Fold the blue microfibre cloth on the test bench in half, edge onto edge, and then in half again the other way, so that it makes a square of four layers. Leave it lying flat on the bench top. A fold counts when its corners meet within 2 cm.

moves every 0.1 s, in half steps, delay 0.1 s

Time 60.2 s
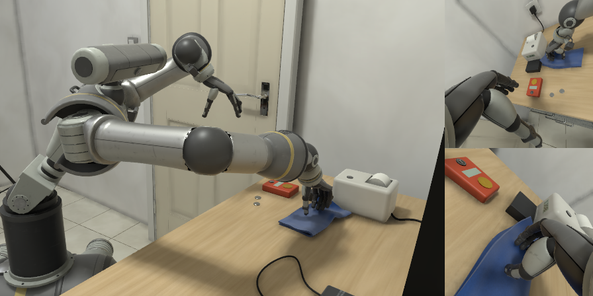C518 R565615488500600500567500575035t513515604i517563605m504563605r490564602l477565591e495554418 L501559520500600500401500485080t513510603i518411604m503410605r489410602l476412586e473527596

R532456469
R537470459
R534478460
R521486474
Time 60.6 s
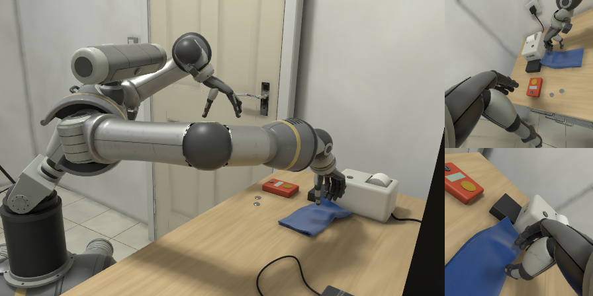C518 R572606481500600500567500575035t513515604i517563605m504563605r490564602l477565591e495552418 L501560520500600500401500485080t513510603i518411604m503410605r489410602l476412586e473527596

hold
hold
R474520504500508500500
R447540506500518500500
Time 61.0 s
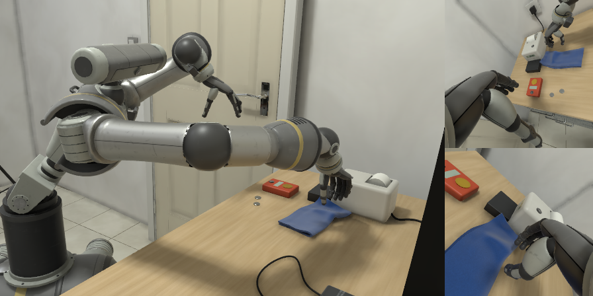C518 R573606479500600500567500574035t513515604i517563605m504563605r490564602l477565591e495552419 L501559520500600500401500485080t513510603i518411604m503410605r489410602l476412586e473527596

R443544505500518500500
R454540506500514500500e485500478
R472540505500510500500
R490538501
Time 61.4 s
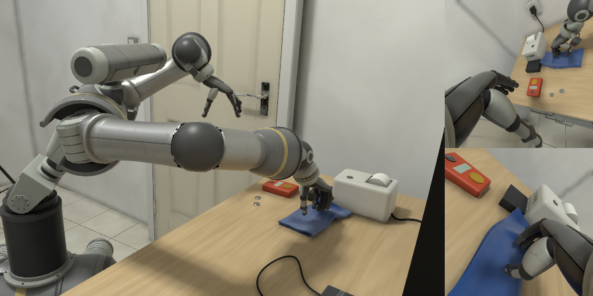C518 R562615480500600500576500565035t513515604i517563605m504563605r490564602l477565591e491551412 L501559520500600500401500485080t513510603i518411604m503410605r489410602l476412586e473527596

R498530501
R501522502
R500512500
hold
